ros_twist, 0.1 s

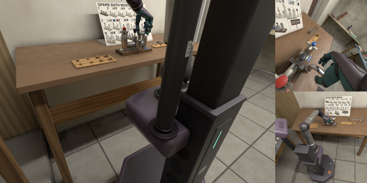R 464 -136 979, 0 0 -100, 4 -100 0, 41, tips 15 19 124, 24 74 125, 6 74 125, -10 40 65, -22 39 59. Base. Camera -275 412 1151, 68 -50 -53, -56 -83 5

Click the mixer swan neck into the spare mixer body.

twist: {linear: {x: 0.000, y: 0.000, z: 0.077}, angular: {x: 0.00, y: 0.00, z: 0.00}}
gripper: {position: 0.040}
thumb: {thumb_x: 0.000, thumb_y: 0.000, thumb_z: 0.000}
index: {index_x: 0.000, index_y: 0.000, index_z: 0.000}
middle: {middle_x: 0.000, middle_y: 0.000, middle_z: 0.000}
ring: {ring_x: 0.000, ring_y: 0.000, ring_z: 0.000}
little: {little_x: 0.000, little_y: 0.000, little_z: 0.000}
cmd_vel: {linear: {x: 0.000, y: 0.000}, angular: {z: 0.00}}
